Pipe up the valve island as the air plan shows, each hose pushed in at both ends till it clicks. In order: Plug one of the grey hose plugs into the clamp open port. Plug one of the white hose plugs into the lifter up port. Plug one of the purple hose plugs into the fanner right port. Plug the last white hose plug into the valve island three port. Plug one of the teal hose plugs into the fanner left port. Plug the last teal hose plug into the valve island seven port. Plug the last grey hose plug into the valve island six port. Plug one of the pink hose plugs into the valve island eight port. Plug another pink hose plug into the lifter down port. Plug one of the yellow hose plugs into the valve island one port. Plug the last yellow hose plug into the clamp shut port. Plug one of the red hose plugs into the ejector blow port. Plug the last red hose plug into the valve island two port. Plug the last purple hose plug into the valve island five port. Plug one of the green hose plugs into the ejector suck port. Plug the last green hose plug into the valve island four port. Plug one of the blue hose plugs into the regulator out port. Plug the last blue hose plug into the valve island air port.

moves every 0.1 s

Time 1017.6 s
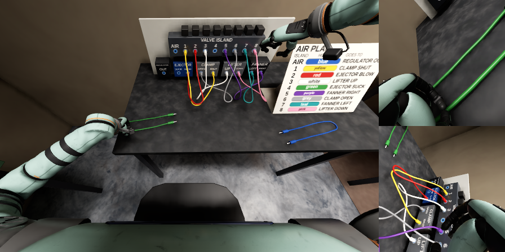C559 R569558356514589544410493542014t514521590i514557591m506537562e611496265 L431629321501600495524495403000t514470591i516456592m505462553e382591249 E500552

L499500484501495500500
L500500488
L500500494500499500500
hold
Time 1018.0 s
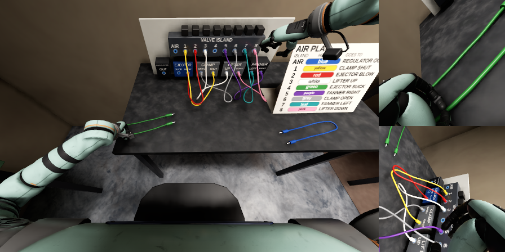C559 R569558356514589544410493542014t514521590i514557591m506537562e611496265 L430629317501600496528496404000t514470591i516456592m505462553e381592245 E500552

hold
hold
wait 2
Lt502488492i502510492m500500502
Lt501499497i500496497m500501506
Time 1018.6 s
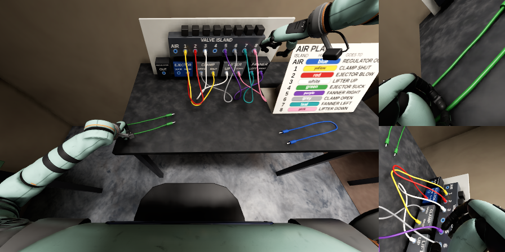C559 R569558356514589544410493542014t514521590i514557591m506537562e611495265 L430629317501600496527496404000t514470591i516456592m505463554e381592245 E500552

Lt500508499i498487499m500500507
Lt500510501i498486500m500500505
Lt499510502i498489501m500500504
Lt499504500i499496500
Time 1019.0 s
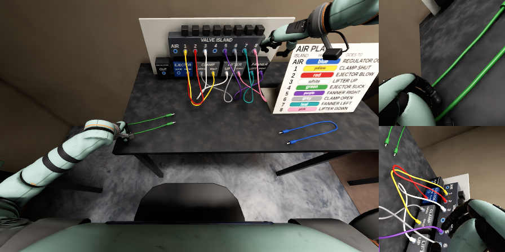C559 R569558356514589544410493542014t514521590i514557591m506537562e611495265 L430629317501600496527496404014t514479591i514442591m505463561e381592245 E500552

Lt500501499
hold
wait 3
L500488498
L500477498
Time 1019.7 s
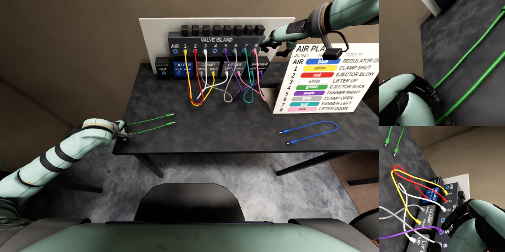C559 R569558356514589544410493542014t514521590i514557591m506537562e611495265 L430626316501600496527496404014t514479590i514442591m505463562e381591245 E500552

L500473500500505501500
L501473502501510502500
L501477505501514503500
L502482508501516503500
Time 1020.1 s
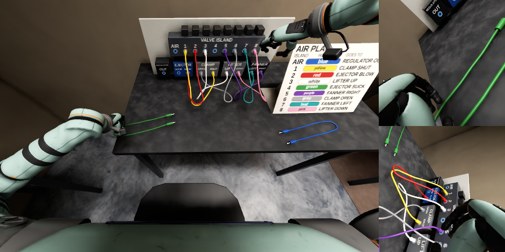C559 R569558356514589544410493542014t514521590i514557591m506537562e611495265 L431616318497600497511498401014t514479590i514442591m505463562e377584249 E500552

L503485511502517503500
L504487512502518503500
L504489512502518503500
L504491513502517503500
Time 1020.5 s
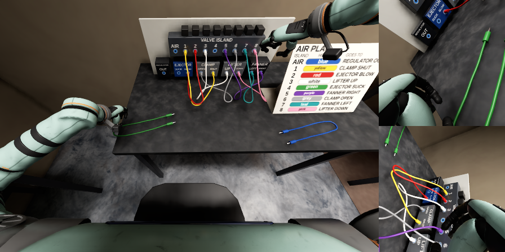C559 R569558356514589544410493542014t514521590i514557591m506537562e611495265 L432611324491600502484500401014t514479590i514442591m505463562e376580252 E500552

L504492511502517502500
L504491509502517502500
R500499498504498501500 L505492508502517502500
R500500497508497502500e514514496 L505492507503518502500
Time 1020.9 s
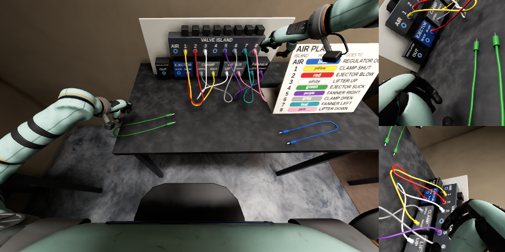C559 R569558356512587548409491540014t514521590i514557591m506537562e613496264 L434608329489599507458502409014t514479590i514442591m505463562e376578255 E500552

R499501497511495503500e518520494 L505492507503518502500
R497503497514494503500e518523494 L506493507502517501500
R494504497515494504500e517524495 L507493507502517501500
R492505497515493504500 L507493507503517502500
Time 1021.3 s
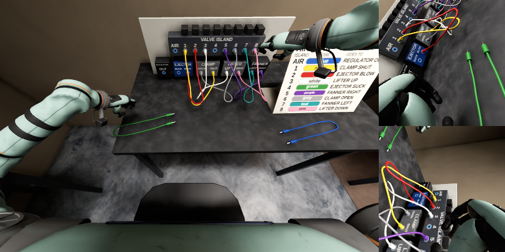C559 R566559356503576565407479529014t514521590i514557591m506537562e620505261 L437605333489598514435503424014t514479590i514442591m505463562e376576257 E500552

R491506497515493504500 L507494506503517502500
R490506496515493504500 L507494505502518502500
R490507496514495503500 L508494505502518502500
R488507497511497503500 L509495505502517501500
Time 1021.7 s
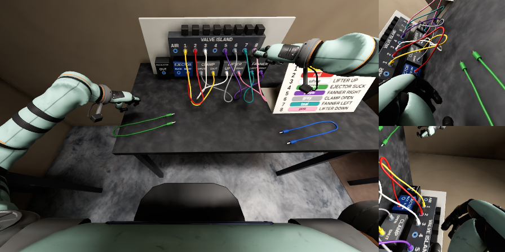C559 R562562356494560580406470515014t514521590i514557591m506537562e626517260 L440603336491598520416503445014t514479590i514442591m505463562e378576261 E500552

R484506496504501503500 L507495504502515501500
R484505496497506502500 L505496503502512501500
R486504496494510501500 L504497502502512501500
R483508494492512500500e474469518 L506497502502514502500
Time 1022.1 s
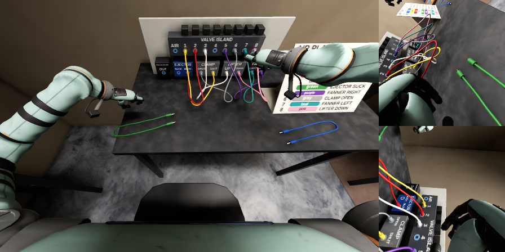C559 R556565355500563578409467526014t514521590i514557591m506537562e620509265 L443602338493597524407503464014t514479590i514442591m505463562e380576265 E500552

R478511492491514500500e472474522 L508497503502516502500
R475514489490514500500e470479525 L509497503502517501500
R473516487490514501500e469486527 L510497502502518501500
R471517486491513501500e470494528 L509498502502518500500
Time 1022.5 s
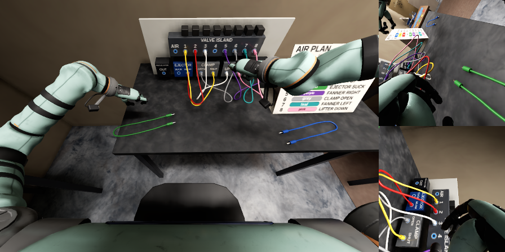C559 R545573350515574566417472549014t514521590i514557591m506537562e608501276 L447601339499596528400502490014t514479590i514442591m505463562e383577270 E500552

R470517485491512501500e471501529 L508499501502517499500
R470517484492512501500e472506529 L508499501502517498500
R470516484492511501500e468505529 L509500502502517498500
R470516484492510501500e462502526 L510501502502517498500
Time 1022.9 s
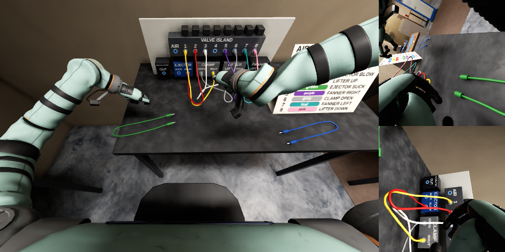C559 R531582343524582552428479566014t514521590i514557591m506537562e595502288 L451602341510595530402504517014t514479590i514442591m505463562e387579275 E500552

R470516485493510501500e457500523 L510500501502518498500
R471517485494510500500 L509501501502518498500
R470516485494509500500 L509501502502517499500
R471517484494508501500 L511502501501517499500
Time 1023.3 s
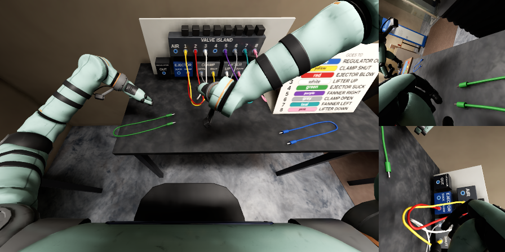C559 R518590336531586540439486578014t514521590i514557591m506537562e575502297 L456603342520594528410506544014t514479590i514442591m505463562e393579280 E500552

R472516484494508501500 L511502501501517498500
R475514486494508501500 L511503501502517498500
R479512487495506501500 L511503501502517499500
R484509490497505501500 L512503501502517499500
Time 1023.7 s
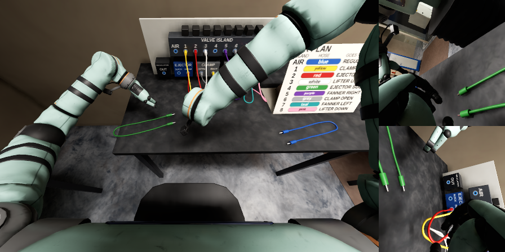C559 R508597329534589529448492585014t514521590i514557591m506537562e559505300 L461605343530592524426507566014t514479590i514442591m505463562e399579286 E500552

R489506493498504501500 L513503501502518498500
R495503496 L513504501502518498500
R499500498 L512505501502517499500
L512506501502517499500
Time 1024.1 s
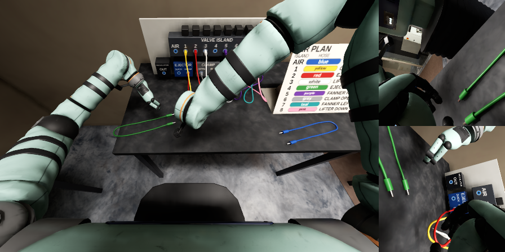C559 R505599328534590527450493586014t514521590i514557591m506537562e554507301 L466608343539591516447507585014t514479590i514442591m505463562e407578293 E500552

L512506500502517499500
L512505500502515499500
L511504500501513499500
L508503499501510499500
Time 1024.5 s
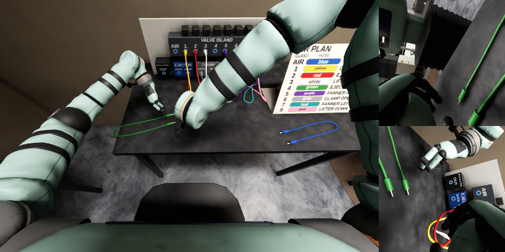C559 R505599328534590527450493586014t514521590i514557591m506537562e554506301 L470611344543590509466507594014t514479590i514442591m505463562e416576298 E500552

L506502499501507499500
L504500499501504500500
hold
hold
hold
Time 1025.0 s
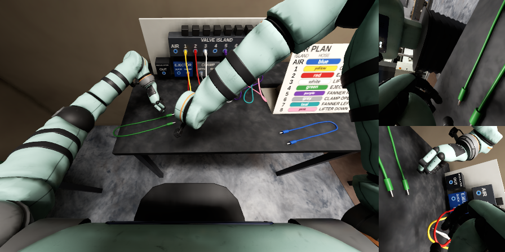C559 R505599328534590527450493586014t514521590i514557591m506537562e554506301 L472612344545589507472506596014t514479590i514442591m505463562e418576299 E500552

L500499499
hold
R502499499
Re500499499
R501498499
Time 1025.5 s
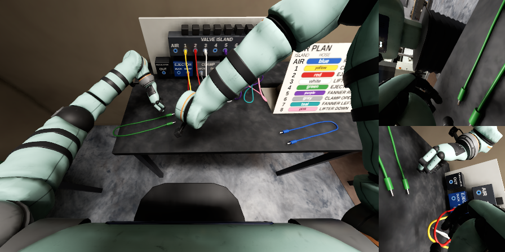C559 R506598328534590527450493586014t514521590i514557591m506537562e554505300 L472611344545589507472506596014t514479590i514442591m505463562e418575299 E500552

hold
hold
L503503498
R501499499 L506508499
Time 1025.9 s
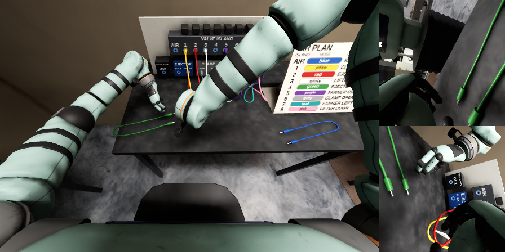C559 R505598328534590527450493586014t514521590i514557591m506537562e554505300 L472612344545589507472506596014t514479590i514442591m505463562e418576299 E500552

L507513500
L508517499500500499500
L506518499
L504518499501501499500
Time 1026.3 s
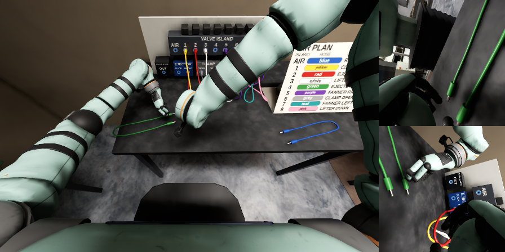C559 R505598328534590527450493586014t514521590i514557591m506537562e554505300 L475621344546589507473507596014t514479590i514442591m505463562e422580298 E500552

L502517499
L501514499
L500510499
L500507498
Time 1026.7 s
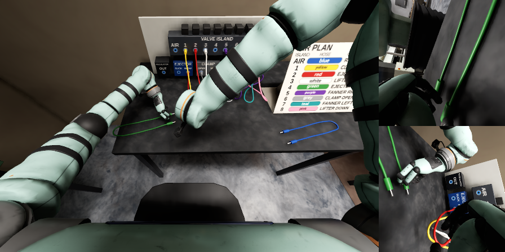C559 R505598328534590527450493586014t514521590i514557591m506537562e554505300 L475627344546588507474506596014t514479590i514442591m505463562e425583297 E500552

L500503498
hold
L501498499
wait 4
L501498499
hold
hold
hold
L501499498
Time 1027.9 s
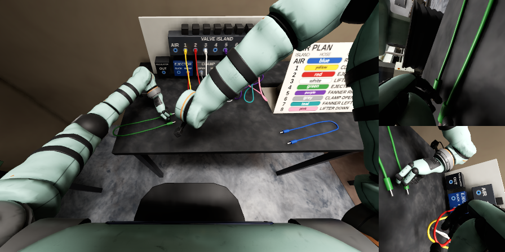C559 R505598328534590527450493586014t514521590i514557591m506537562e554505300 L475628344546588507473506596014t514479590i514442591m505463562e426583297 E500552

L500500498
L500500499
L500500499
hold
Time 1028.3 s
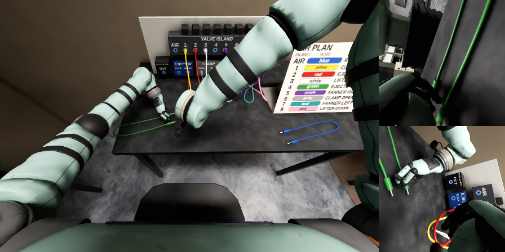C559 R505598328534590527450493586014t514521590i514557591m506537562e554505300 L475628344546588507474506596014t514479590i514442591m505463562e426583297 E500552

L501500499
L501500499
L500500498
L500500498
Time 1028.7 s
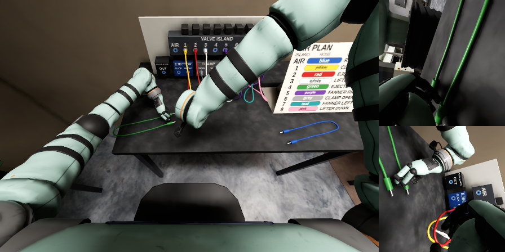C559 R505598328534590527450493586014t514521590i514557591m506537562e554505300 L475629344546588507474506596014t514479590i514442591m505463562e426584297 E500552

L501498499t500500501
L501498499
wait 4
Lt501499500i500501500
Lt501495500i501505500
hold
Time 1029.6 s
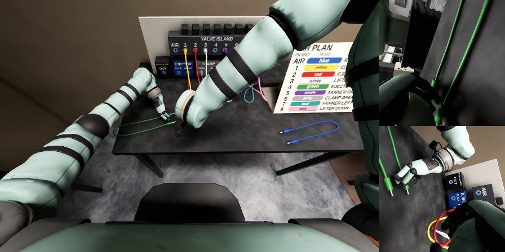C559 R505598328534590527450493586014t514521590i514557591m506537562e554505300 L475629344546588507473506596010t514477590i515444591m505463562e426584297 E500552

Li501505500
Li500505500
Li500504500
Lt500499500i500505500
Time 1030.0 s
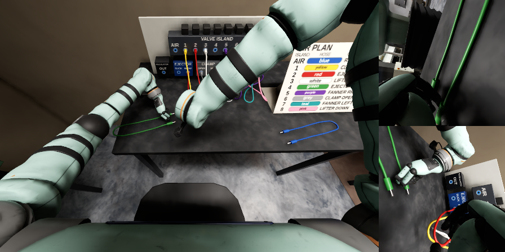C559 R505598328534590527450493586014t514521590i514557591m506537562e554505300 L475629344546588507474506596005t514474590i515449592m505463562e426584297 E500552

Lt500501500i500501500
Lt501494497i501506496m500500499
Lt502488494i503511493m500500497
Lt501491496i502509495
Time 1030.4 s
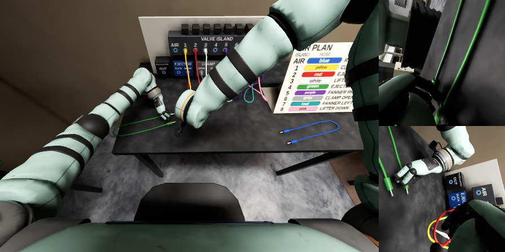C559 R505598328534590527450493586014t514521590i514557591m506537562e554505300 L476629344546588507473506596002t515472589i519452590m505463560e426584297 E500552

L500498498t500496499i499505498m500500497
Lt501495498i497505498m500500497
Lt501496498i499504498
Lt502493497i501507497m500500497
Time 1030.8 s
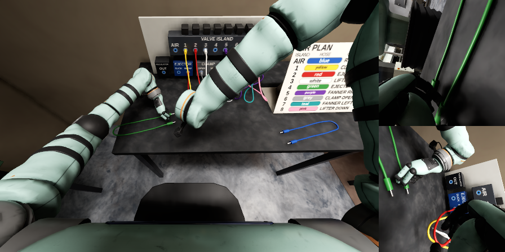C559 R505598328534590527450493586014t514521590i514557591m506537562e554505300 L475629344546588507473506596003t515473589i516451591m505463557e426584297 E500552

hold
Lm500500498
Li500507497m500500498
hold
hold
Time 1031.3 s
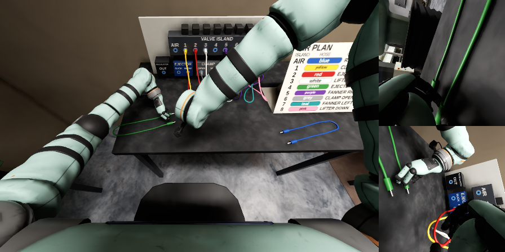C559 R505598328534590527450493586014t514521590i514557591m506537562e554505300 L475629344546588507473506596003t515473589i515452591m505463554e426584297 E500552

Lm500499499
L500497500
L500494502500499500500
L498492504500496500500
